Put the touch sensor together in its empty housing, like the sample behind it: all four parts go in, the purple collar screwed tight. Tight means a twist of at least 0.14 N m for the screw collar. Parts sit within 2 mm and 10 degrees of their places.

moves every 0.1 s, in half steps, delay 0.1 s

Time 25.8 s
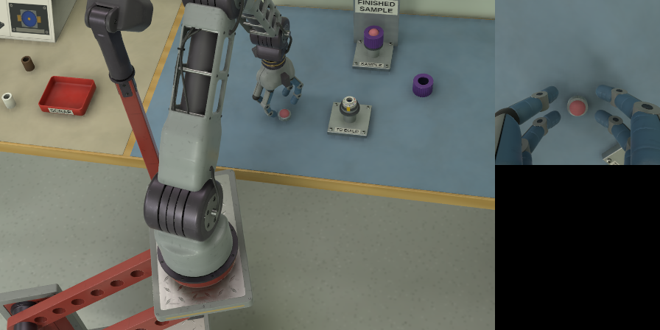C553 R480884585500600500582500557047t518469646i518531647m482531647r482469647e461743536

R499534498495500498500
R499536498497500497500
R500522500
R500512500
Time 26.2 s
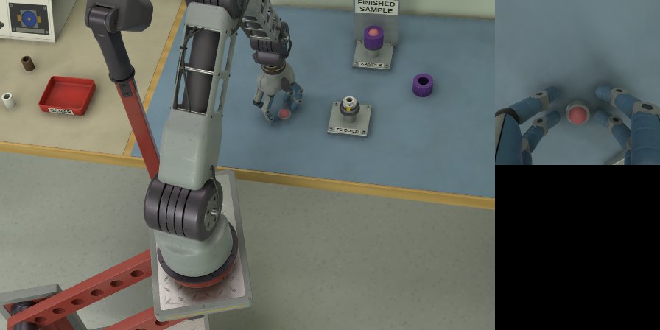C553 R481890585502600498582500557047t518469646i518531647m482531647r482469647e462746540

hold
hold
Rm500497501r500503501
Rm500493499r500507499
hold
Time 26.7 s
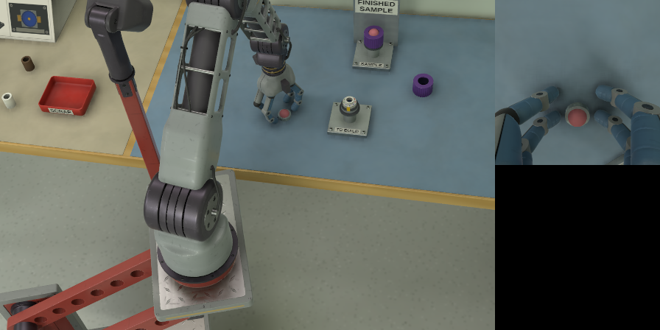C553 R481890585502600498582500557046t518469646i518531646m482529647r482469647e462747540

Rm500493498
Rm500494499
Rm500495499
Rm500495499r500502499
Rm500495499r500504499
Rr500505499
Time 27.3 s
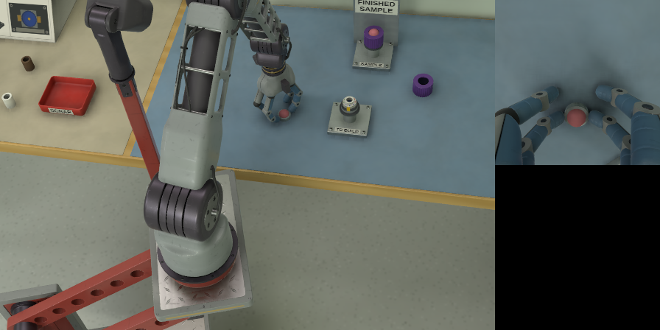C553 R481890585502600498582500557046t518469646i518531646m482521645r482475646e462747540

hold
Ri500499500m500497499
hold
R502500499498498501500
R507486497498492501500
R518466492498484501500
R544444486501468502500r500505499
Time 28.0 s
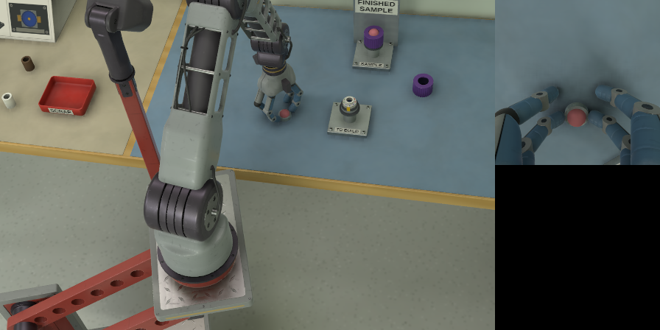C553 R481889585502600497581500559046t518469646i518531646m482521645r482475646e462746540

R570432480501452502500
R583430476501440502500
R588436477501436502500r500505499
R591446475501434502500r500506499
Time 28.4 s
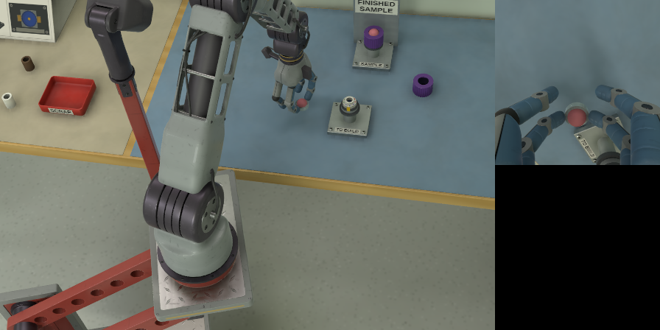C553 R494876581501600499558501582046t518469646i518530646m482522645r482476646e467739530

R591454473501434502500
R584468474500438500500
R573484478500446500500
R550502486500464500500
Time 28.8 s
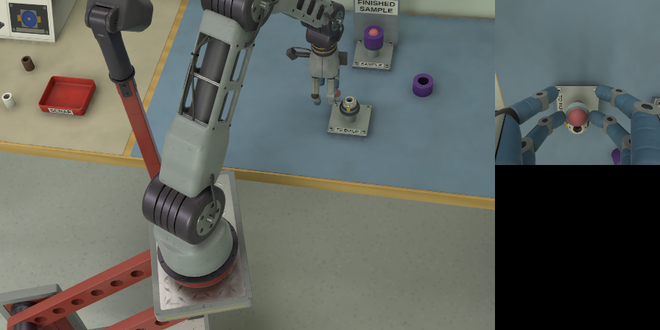C553 R513866576500600500514500599046t518469646i518530646m482522646r482476646e474737521

R527514493500482500500
R508514499
R502506499
hold
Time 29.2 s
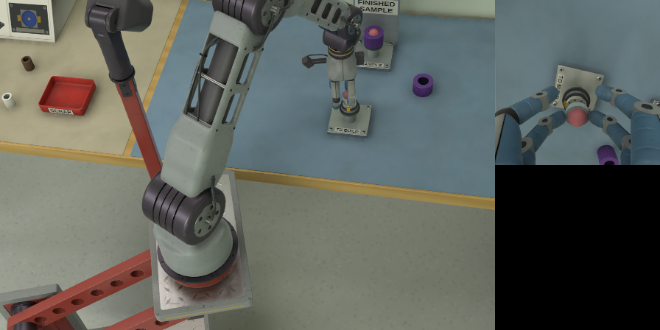C553 R520868574500600500497500600046t518469646i518530646m482522646r482477646e478739521

hold
hold
R499502498503500497500
R498506496504500494500
R499508498
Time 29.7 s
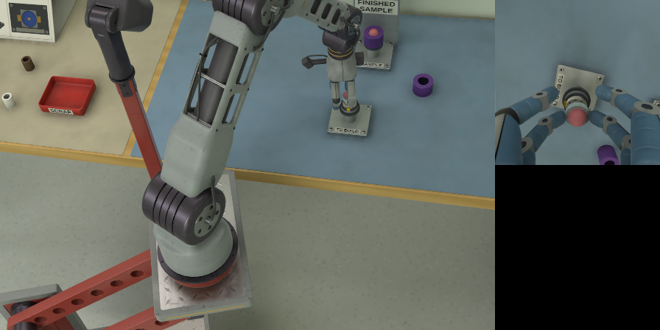C553 R520868573501600501497499600046t518469646i518530646m482522646r482477646e478738521

R500510500
R500508500502500499500
hold
hold
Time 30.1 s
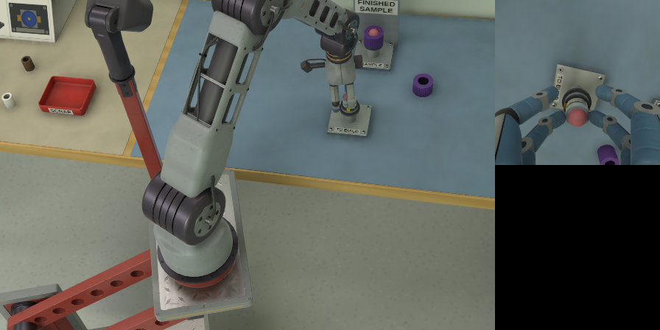C553 R520870573503600502497498600046t518469646i518530646m482522646r482477646e478738521

hold
R502502499
R502504499
hold
hold
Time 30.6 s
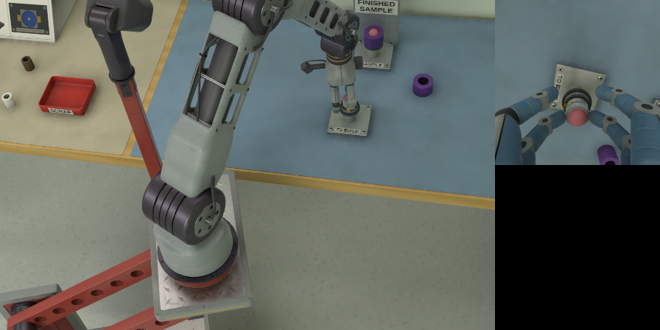C553 R520870573503600503497497600046t518469646i518530646m482522646r482477646e478739521

hold
Rm500504500r500496500
hold
Rm500503499r500496500
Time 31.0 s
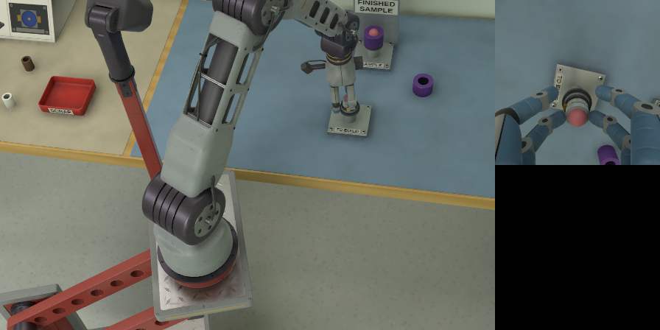C553 R520870573503600503497497600046t518469646i518530646m482523646r482476646e478739521

Rm500505500r500495500
Rm500506501r500495500
Rm500506501r500495500
Rm500504501
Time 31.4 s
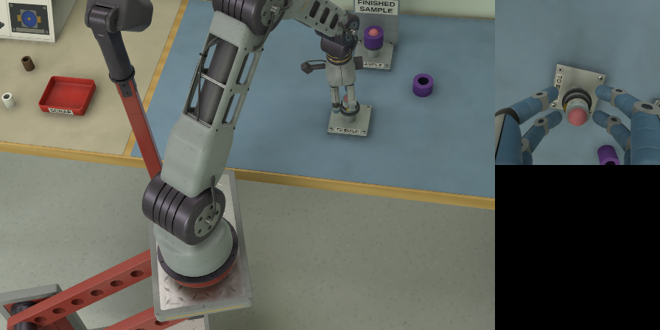C553 R520870573503600503497497600046t518469646i518530646m482529646r482470646e478739521

hold
hold
R505482502500496500500t500496500i500505500m500503500r500497500
R518466506498490501500t500492500i500508500m500507500r500494500
